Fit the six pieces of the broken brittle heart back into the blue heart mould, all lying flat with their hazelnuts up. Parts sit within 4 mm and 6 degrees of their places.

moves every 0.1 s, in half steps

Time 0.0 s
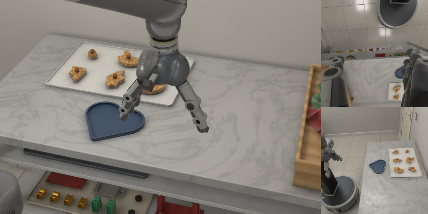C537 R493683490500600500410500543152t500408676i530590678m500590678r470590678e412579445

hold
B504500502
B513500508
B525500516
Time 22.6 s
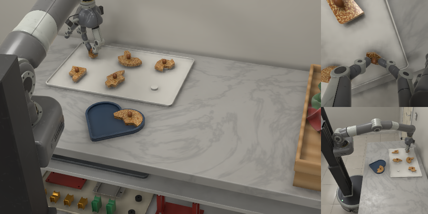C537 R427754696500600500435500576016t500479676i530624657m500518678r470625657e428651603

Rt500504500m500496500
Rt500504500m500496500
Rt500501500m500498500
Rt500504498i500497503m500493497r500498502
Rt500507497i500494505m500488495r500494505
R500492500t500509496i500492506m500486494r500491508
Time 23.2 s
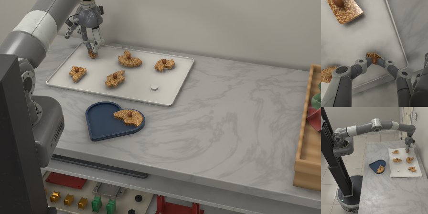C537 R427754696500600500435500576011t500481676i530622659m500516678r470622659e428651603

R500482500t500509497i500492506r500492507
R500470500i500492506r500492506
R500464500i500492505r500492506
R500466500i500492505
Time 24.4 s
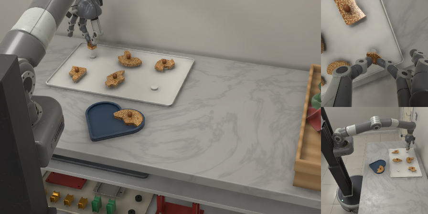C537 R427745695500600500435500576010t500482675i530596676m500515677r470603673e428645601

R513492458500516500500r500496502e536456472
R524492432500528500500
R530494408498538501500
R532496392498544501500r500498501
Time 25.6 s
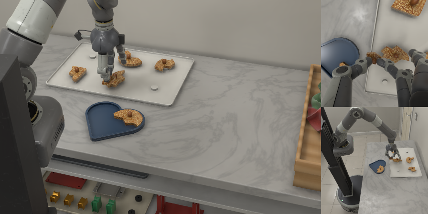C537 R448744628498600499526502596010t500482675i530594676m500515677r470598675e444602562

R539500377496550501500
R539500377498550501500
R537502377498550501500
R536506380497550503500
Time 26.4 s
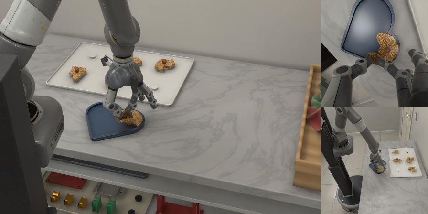C537 R462748582495600500580504560010t500482675i530594676m500515677r470598675e446592541

R504520488
R500510496
R500504500
hold
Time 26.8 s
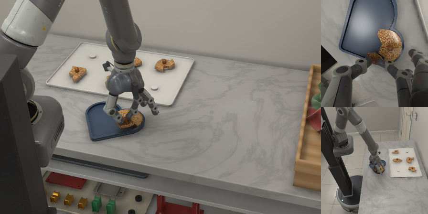C537 R463751581495600499581505559010t500482675i530594676m500515677r470598675e448593542

hold
hold
R499502498
R499508498503500501500
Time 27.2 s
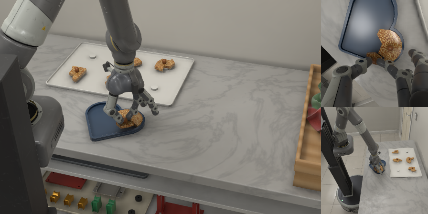C537 R463752581495600499581504559010t500482675i530594676m500515677r470598675e448593543

R500512500
R502512499501500502500
R500512500
R500512500
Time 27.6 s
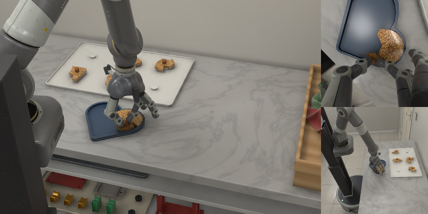C537 R463755580494600500581505559010t500482675i530594676m500515677r470598675e450595543

R504506500
R509502501
R511500500
R511502500
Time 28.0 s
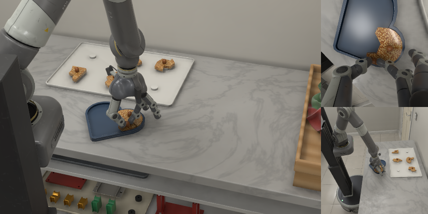C537 R465755581494600500581505559010t500482675i530594676m500515677r470598675e452596544

R509502501
hold
hold
Rt500507497m500491497r500499500
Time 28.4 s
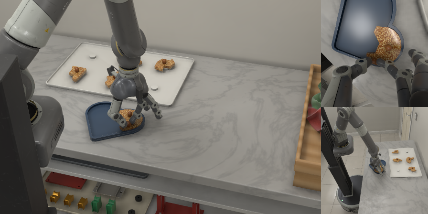C537 R466756581494600500581505559010t500482676i530594676m500515677r470598675e452597543

R500498500t500502499m500497499
Rt500499500m500501500r500501500
R500496500t500498500m500502500r500501500
Rt500497500m500503500
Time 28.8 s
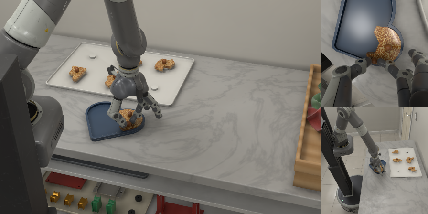C537 R466755581494600500581505559014t500480676i530594676m500517677r470599675e452596543

Rt500496500m500504500
Rt500496500i500514493m500504500r500513492
Rt500497500i500520489m500503500r500519488
Rt500496500m500504500r500519487
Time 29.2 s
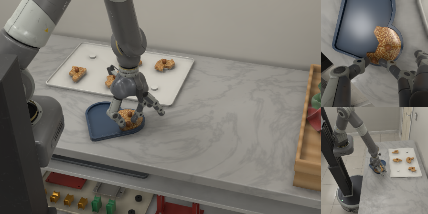C537 R466755581494600500581505559021t500476676i530606670m500521678r470609669e452596543

R500492500i500515490r500513490
R500480500i500512491m500503500r500508493
R501460504i500509493r500505495
R505442513500502500500t500499500r500503497
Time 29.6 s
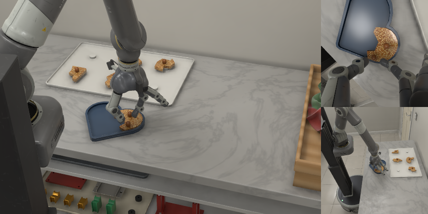C537 R466750581494600500581504559028t500474676i530622659m500524678r470622659e449593540

R514438540500504500500r500502498
R524446566500506500500i500501499
R535468594499510498500
R543488612499512498500r500501500
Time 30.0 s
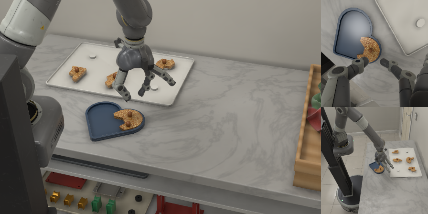C537 R472739598496600500585503553029t500473676i530624657m500525678r470624657e445591541

R545496622499512498500e531546561
R547498623499512498500
R546498621501512497500
R545500624500512496500
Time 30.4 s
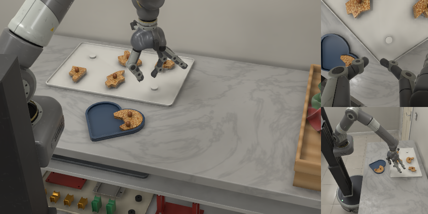C537 R481738621496600500589504546029t500473676i530625657m500525678r470625657e452603556

R544502625500512496500
R545502622500512496500
R542502615502512495500
R539502609502510495500e508580564
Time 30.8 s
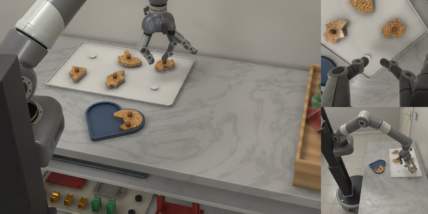C537 R492739651498600499593502537029t500473676i530625657m500525678r470625657e454619573

R536500600503508497500
R533502588501508497500
R523502564501506497500
R512500536
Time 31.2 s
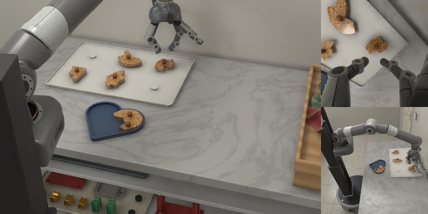C537 R497739668499600499595501532029t500473676i530625657m500525678r470625657e454638585

R507498512503502497500
hold
hold
R500506504
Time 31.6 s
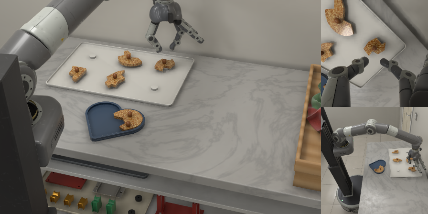C537 R498739668500600500595500531029t500473676i530625657m500525678r470625657e454639586

R499516509
R498530512
R499540513
R499542513
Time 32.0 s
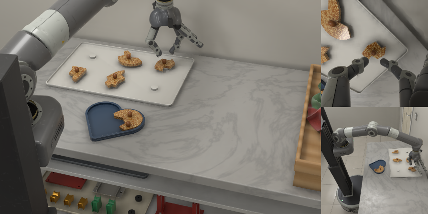C537 R498746671500600500595500531029t500473676i530625657m500525678r470625657e453645588

R496542512
R497534510
R498526505
R501516502
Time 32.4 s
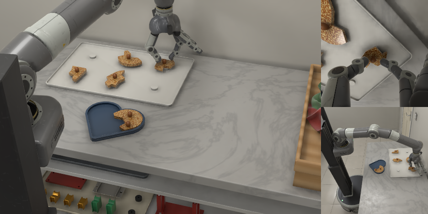C537 R497753673500600500595500531029t500473676i530625657m500525678r470625657e453651591

R500508500
hold
hold
hold
R497504499t500505500m500496500
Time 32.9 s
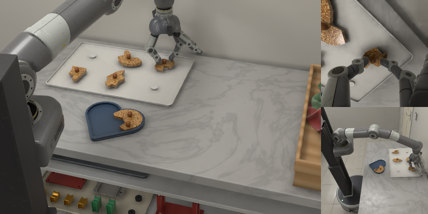C537 R497754673500600500595500531029t500473676i530625657m500525678r470625657e453652591

R497506497
R497504499t500505500
Rt500505500m500496500
Rt500505500
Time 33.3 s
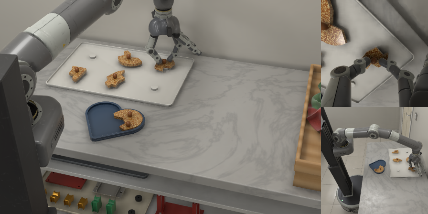C537 R497754673500600500595500531019t500478676i530625657m500521678r470625657e453652591

Rt500505500m500496500
Rt500499500m500496500
Rt500498500m500496500
Rt500503499i500499501m500497499
Rt500508497i500496504m500493497r500497503
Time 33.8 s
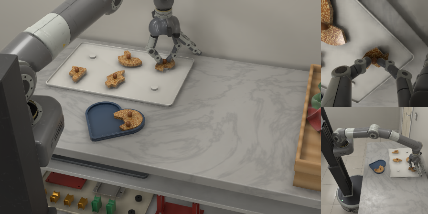C537 R497754673500600500595500531014t500480676i530625657m500517678r470625657e453652591

Rt500512496i500493506m500489495r500492507
R500494500i500491507m500488495r500491508
R500484500i500491507r500491507
R500470500i500494504r500491506
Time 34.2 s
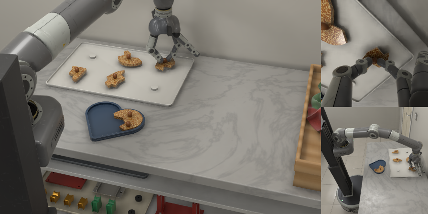C537 R497753673500600500595500531010t500483675i530612668m500516677r470616665e453651590

R500460500i500497502r500493505
R500462500r500492505
R497474499r500492505
R499486498
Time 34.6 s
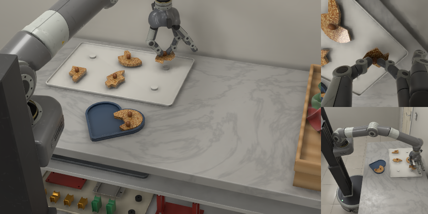C537 R497746673500600500595499531010t500483675i530605672m500516677r470606671e452646589

Ri500502498r500495503
R500500500
hold
Ri500503498r500503498
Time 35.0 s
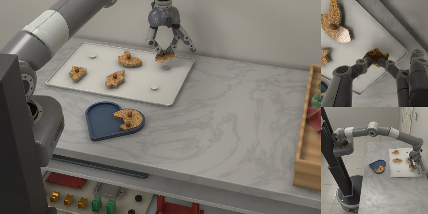C537 R497745673500600500595500531010t500483675i530602674m500516677r470601674e452646589

Ri500503498r500506496
Rr500506496
Ri500503498r500506496
Ri500503498r500506496
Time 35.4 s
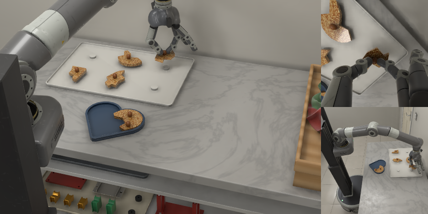C537 R497745673500600500595500531010t500483675i530601675m500516677r470607670e452646589

Rr500506496
Ri500503498r500506496
Ri500503498r500506496
hold
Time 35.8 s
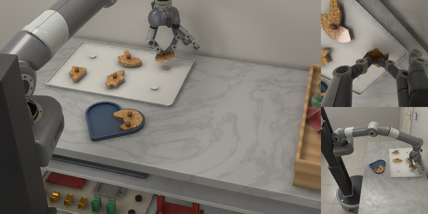C537 R497745673500600500595500531010t500483675i530599676m500516677r470615665e452646589

hold
R498496494500498500500
R494494485500496500500
R484492465501490502500
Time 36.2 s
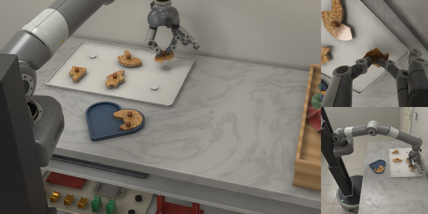C537 R496745670500600500594500533010t500483675i530598676m500516677r470617664e453643588

R471494443501482502500e511424457
R462496427500478500500e509414447
R458496418500476500500
R455498410498474501500
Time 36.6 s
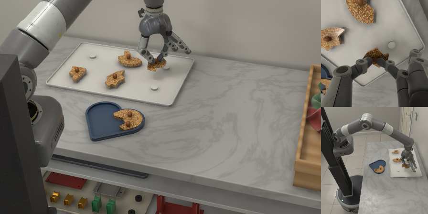C537 R487744654500600501587499549010t500483675i530598676m500516677r470617664e454625578

R452498396498470501500
R449498389499468503500
R446498386499468503500
R446500386497468503500
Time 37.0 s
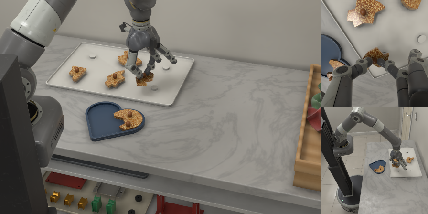C537 R478744633500600501575499567010t500483675i530598676m500516677r470617664e452608564

R445500389497468503500e490448437
R446502388496468501500e487454441
R446502388496468501500e481456443
R445502390497470503500
